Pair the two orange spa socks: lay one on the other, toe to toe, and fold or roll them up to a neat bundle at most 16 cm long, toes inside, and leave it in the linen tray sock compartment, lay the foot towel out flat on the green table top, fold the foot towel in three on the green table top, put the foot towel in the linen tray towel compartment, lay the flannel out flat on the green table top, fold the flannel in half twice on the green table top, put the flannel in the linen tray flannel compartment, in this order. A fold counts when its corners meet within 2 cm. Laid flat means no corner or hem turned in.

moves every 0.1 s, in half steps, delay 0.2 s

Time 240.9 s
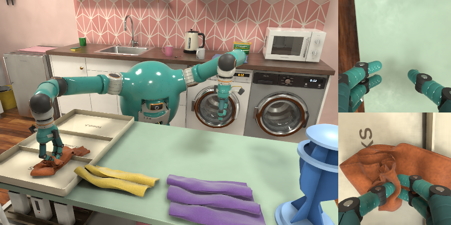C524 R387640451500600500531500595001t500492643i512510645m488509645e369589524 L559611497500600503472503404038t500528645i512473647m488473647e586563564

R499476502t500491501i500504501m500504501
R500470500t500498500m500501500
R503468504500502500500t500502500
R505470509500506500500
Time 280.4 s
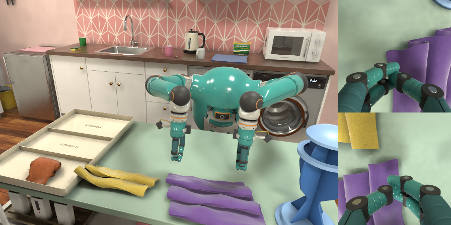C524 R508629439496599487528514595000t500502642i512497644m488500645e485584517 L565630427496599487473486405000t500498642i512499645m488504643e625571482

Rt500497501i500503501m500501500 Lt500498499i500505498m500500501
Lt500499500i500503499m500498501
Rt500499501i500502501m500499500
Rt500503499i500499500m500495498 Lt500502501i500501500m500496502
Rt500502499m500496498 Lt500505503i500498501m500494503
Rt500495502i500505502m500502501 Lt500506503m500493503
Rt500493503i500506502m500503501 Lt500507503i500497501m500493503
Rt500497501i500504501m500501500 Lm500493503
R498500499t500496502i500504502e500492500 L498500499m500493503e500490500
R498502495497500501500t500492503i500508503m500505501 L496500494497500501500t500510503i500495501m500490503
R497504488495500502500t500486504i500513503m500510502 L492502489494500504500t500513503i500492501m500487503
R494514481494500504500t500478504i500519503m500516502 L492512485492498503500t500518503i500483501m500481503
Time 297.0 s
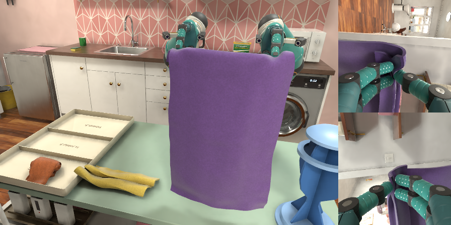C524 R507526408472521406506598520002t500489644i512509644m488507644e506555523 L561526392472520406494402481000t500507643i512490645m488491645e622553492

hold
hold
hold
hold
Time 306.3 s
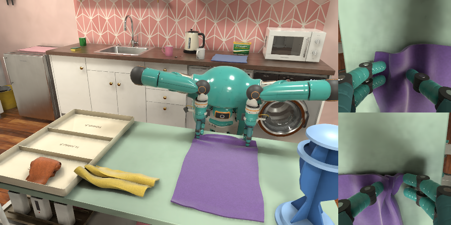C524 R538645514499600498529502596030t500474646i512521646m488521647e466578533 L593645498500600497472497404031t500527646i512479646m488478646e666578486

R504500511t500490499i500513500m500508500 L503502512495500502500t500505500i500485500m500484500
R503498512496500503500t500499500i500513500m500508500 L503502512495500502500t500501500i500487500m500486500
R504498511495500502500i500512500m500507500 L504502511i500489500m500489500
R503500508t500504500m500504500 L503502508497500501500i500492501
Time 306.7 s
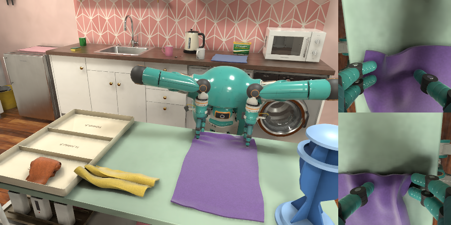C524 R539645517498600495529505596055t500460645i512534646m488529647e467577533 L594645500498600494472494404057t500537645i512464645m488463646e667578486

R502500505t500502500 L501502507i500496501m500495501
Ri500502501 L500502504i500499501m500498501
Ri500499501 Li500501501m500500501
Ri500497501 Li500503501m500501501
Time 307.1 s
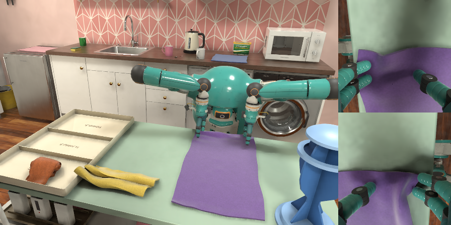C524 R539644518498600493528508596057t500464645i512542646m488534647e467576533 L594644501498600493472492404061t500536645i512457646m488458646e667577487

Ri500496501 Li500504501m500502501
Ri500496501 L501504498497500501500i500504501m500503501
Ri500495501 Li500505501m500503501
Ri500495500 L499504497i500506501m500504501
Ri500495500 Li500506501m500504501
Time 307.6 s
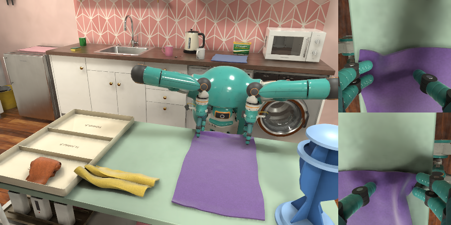C524 R539644518498600493528507596056t500464645i512539647m488534647e467576533 L594644502498600492472492404059t500536645i512460647m488461647e667577487

Li500506501m500504500
Ri500497500 Lm500504500
Li500504500m500504500
Li500504500m500503500
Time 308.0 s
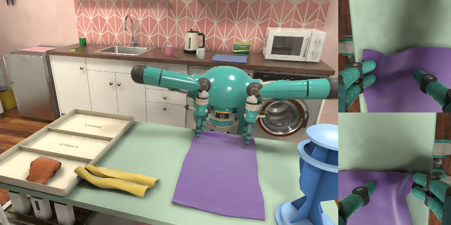C524 R539644518498600493528507596054t500464645i512535647m488534647e467576533 L594644502498600493472492404055t500536645i512465647m488464647e667577487

hold
R500502500
R497502501 Li500502499m500501499
R494502504 Li500501499
R493502505
R493502505i500501500 Li500499500
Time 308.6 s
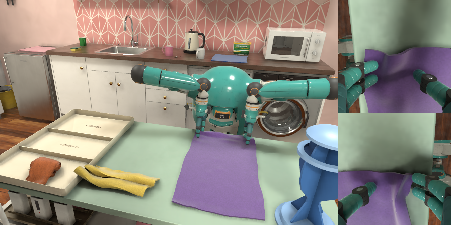C524 R539644518498600493529507596053t500464645i512533647m488534647e467576533 L594644502498600492472492404052t500536645i512468647m488467646e667577487

R492502503
R492502503i500502500 Li500499501m500499501
R492502503i500503500 Li500498501
hold
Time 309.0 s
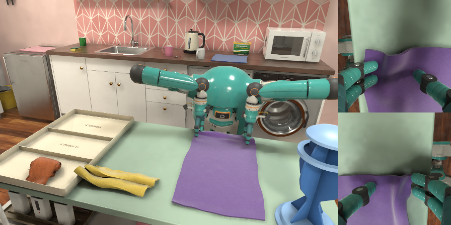C524 R537645519498600493528507596052t500464645i512533646m488534647e465576534 L594644502498600492472492404052t500536645i512467646m488467646e667577487

Li500498501
Ri500503500 Li500497501m500499500
hold
Lm500498500
R499502502i500503501 L502504501
R499500506 Li500496500
R500500509 L503504504
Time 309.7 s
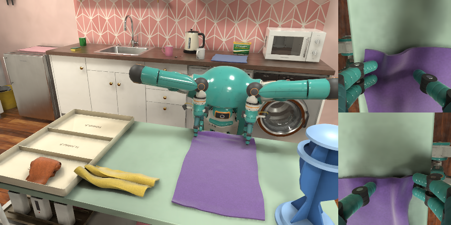C524 R537645520498600493528507596053t500464645i512534646m488534647e464577535 L594644501498600492472492404053t500536645i512467647m488466646e667577487

R500502509 L504504506
R500502509 Li500496501
R500502509 L503502504m500497501
Li500496501
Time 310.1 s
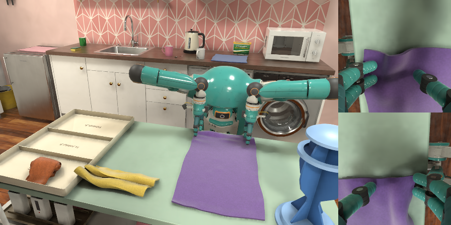C524 R536645521498600493528507596054t500464645i512535646m488534647e464576536 L594644502498600492472492404053t500536645i512466646m488466646e667577487

hold
hold
R500492500e500488504 L501494503
R500482500 L501484503
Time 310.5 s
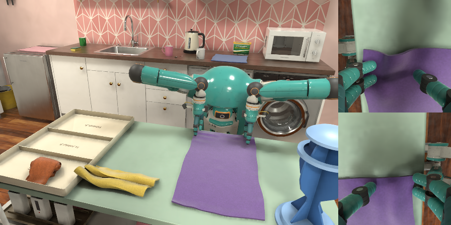C524 R537645522498600493528507596053t500464645i512535646m488534647e464576536 L595644502498600492472492404054t500536645i512465647m488465647e667577487

R499470497i500501501 L499470497502500501500
R496460494i500499500 L497460492i500502500m500501500
R497452488503500499500 L496454489503500499500
R496448480i500498499 L495450482
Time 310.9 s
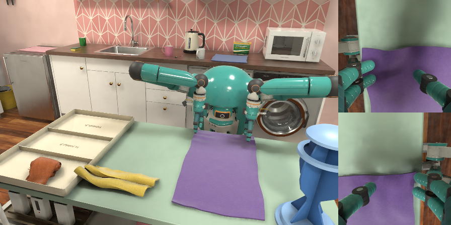C524 R536640522498600493528507596055t500464645i512537647m488534647e464574537 L595640502497600493472492404056t500536645i512463647m488464647e668575488

R495444464503500499500 L493442470503500499500
R494442453 L491438460e496480507
R494444444503500499500 L489442450503500499500
R491450440i500501500m500501500 L488448443
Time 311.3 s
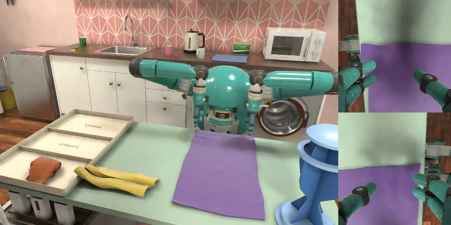C524 R535628516499600495528505596053t500464645i512534646m488534647e464570540 L594628497498600495472494404055t500536645i512464647m488465647e669572489

R491456436503500499500 L487456440503500499500
R491462436t500499500e520490486 L485464439t500501500m500500499
R488468438502500501500m500501500 L484468441501500498500
R485470439502500501500 L484470441502500496500
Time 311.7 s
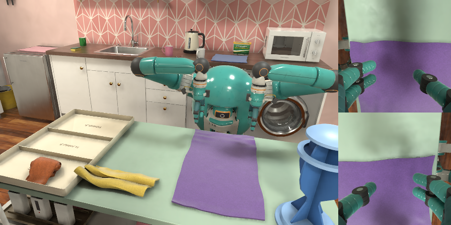C524 R534617503500600497528503596054t500464645i512535646m488535647e467569537 L591617485498600497472497404054t500536645i512464647m488465647e666570489

R484474437503500499500 L482472440503500499500m500499500e469492491
R484478432i500501500m500501500 L482476438503500499500i500499499
R484478432502500501500 L479478434
R482480431502500501500 L480482432501500498500i500499500
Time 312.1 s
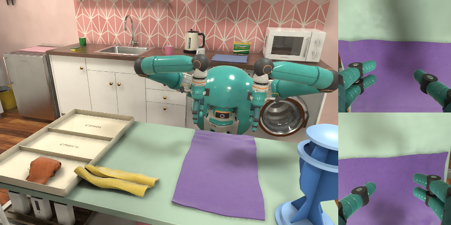C524 R531611489500600500528500596055t500463645i512535646m488535647e471568534 L588611472499600499472499404055t500537645i512465647m488465646e660569487

R480484432 L481486435
R482488438501500498500 L482488440502500501500
R484492446 L484492446
R487496454502500501500 L487496454500500500500
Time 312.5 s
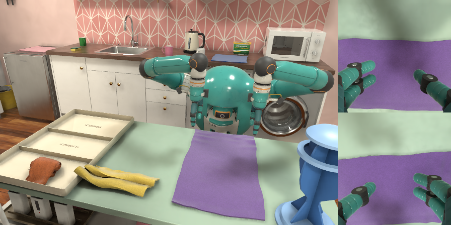C524 R527607475500600501528499596055t500463645i512536646m488536647e477568528 L583607458500600501471501404056t500537645i512463647m488464646e651569484

R491498464 L490498466
R493500474 L493498474
R495500488 L496500485500500500500
R499500497
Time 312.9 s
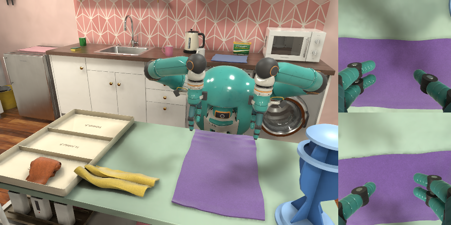C524 R525606465501600503528497596056t500463645i512536646m488536647e484569523 L581606449500600502471502404056t500537645i512463647m488464646e643570482

L500500500
hold
R501500498
R499506493 L498506495
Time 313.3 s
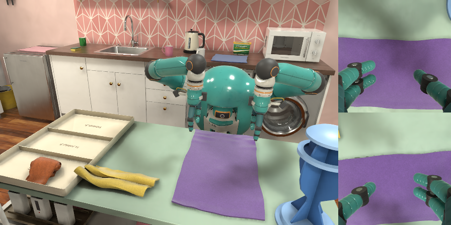C524 R524606464500600503528497596056t500463645i512536646m488536647e484569523 L581606447500600502471502404056t500537645i512463647m488464646e642570482

R495512487t500499500i500501500m500501500 L497514488t500501500m500499500
R493522479 L495524482
R492528471500498500500t500498500i500502500m500502500 L494530477500498500500t500502500i500499500m500498500
R490536466 L492540471500496500500
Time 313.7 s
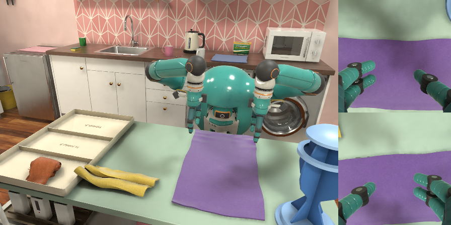C524 R524608462500600502528498596056t500463645i512536646m488536647e485570522 L580608446500600502471502404056t500537645i512463647m488464646e641571482

R490544462500498500500t500498500i500502500m500502500 L493548468t500502500i500498500m500498500
R487550463500498500500 L495550469500498500500e488518492
R490550466498496499500i500502500 L494550471500498500500i500498500m500498500
R491550469t500499500m500501500 L494550475498496499500t500501500
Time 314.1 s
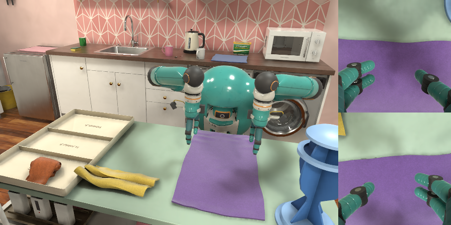C524 R522616455500600503527497596060t500461645i512538646m488538646e488574518 L579617440500600502473502404060t500539645i512462647m488462646e639575480

R493550472500498500500 L498552477
R493552474500498500500 L498552477
R493554474 L494554479
R492556476 L494554481
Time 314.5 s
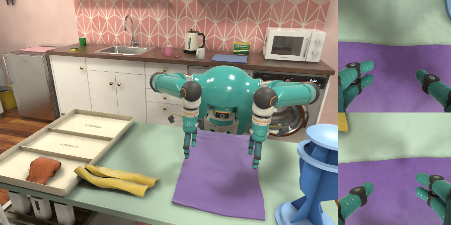C524 R520627448501600503525497597061t500460645i512539646m488539646e490580515 L578628434501600502475502403062t500540645i512461647m488461646e636579478

R494556479 L495554482
R496548485 L497548488
R500542491 L496540494
R502532496 L501532498
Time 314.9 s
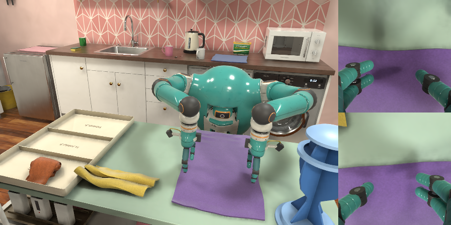C524 R519639444501600503524497597062t500460645i512539646m488539646e493587512 L577640430501600502475502403062t500540645i512461647m488461646e634585476

R501522498 L500522500
R500510500 L502510501
hold
L501506498
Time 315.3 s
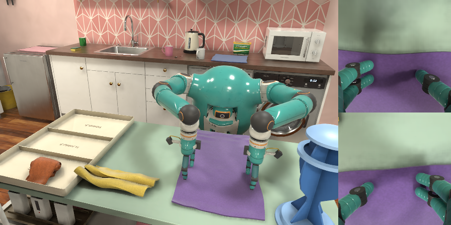C524 R519645443501600502525497597062t500460645i512539646m488539646e493591512 L577645430501600502475502403062t500540645i512461647m488461646e634589476

hold
Ri500500501
hold
Rt500499501
Rt500503500i500496500m500497500 Lt500497500i500504500m500504500
R500504496t500509499i500493499m500493499 L499506497t500490499i500507499m500507499
R500504491t500520496i500485498m500485498 L499506493t500480496i500516498m500515498
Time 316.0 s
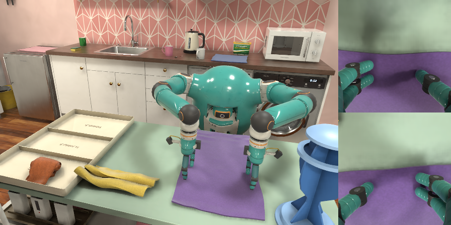C524 R519645443501600502525498597062t500460645i512539647m488539646e493591512 L577645429500600501475502403062t500540645i512461647m488461646e634589476

R498504490t500529492i500478495m500478495 L500506491t500471492i500522496m500522496
R495502491t500525492i500478495m500479495 L500506491t500475492i500521495m500521495
R495502491t500517495i500483496m500483496 L497504492t500483495i500517496m500517496
R497500492t500505501i500492500m500492500 L497502492t500494500i500509499m500509499
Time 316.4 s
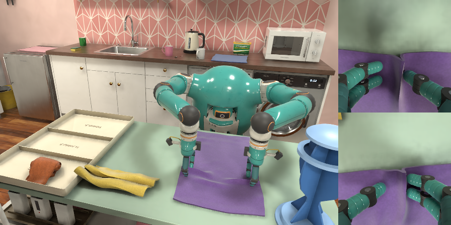C524 R518645441501600503525497597020t500484640i512521644m488521643e495591511 L577646428501600502475502403021t500516640i512478644m488478644e633589475

R497500492t500499504i500498502m500497502 L497500492t500501504i500503502m500503502
R498500490t500498503 L498500490t500502503
R498502490t500498502m500498501 L498500490t500501502m500502501
R498502490t500501501i500496500m500497500 L498502490t500498500i500504500m500503500
